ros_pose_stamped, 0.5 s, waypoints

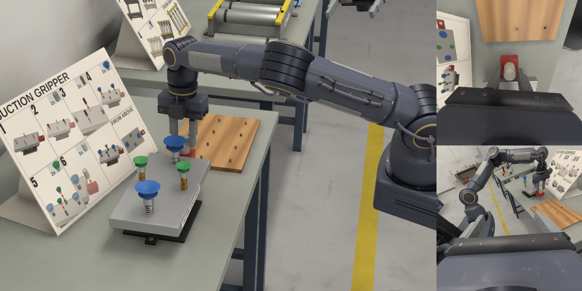R 394 -134 320, -13 95 -27, 98 8 -20, 110. L 573 361 106, -1 1 -100, -97 -25 0, 35. Camera -351 1575 951, 49 -72 -49, -82 -57 1
right_pose: {position: {x: 0.3938, y: -0.1343, z: 0.3205}, orientation: {x: -0.582, y: -0.543, z: -0.349, w: 0.495}}
right_gripper: {position: 0.1100}
left_pose: {position: {x: 0.5725, y: 0.3611, z: 0.1064}, orientation: {x: -0.792, y: 0.611, z: 0.005, w: 0.000}}
left_gripper: {position: 0.0345}

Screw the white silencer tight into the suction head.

right_pose: {position: {x: 0.3937, y: -0.1344, z: 0.3205}, orientation: {x: -0.582, y: -0.543, z: -0.349, w: 0.495}}
left_pose: {position: {x: 0.5724, y: 0.3611, z: 0.1068}, orientation: {x: -0.994, y: 0.108, z: 0.002, w: 0.000}}
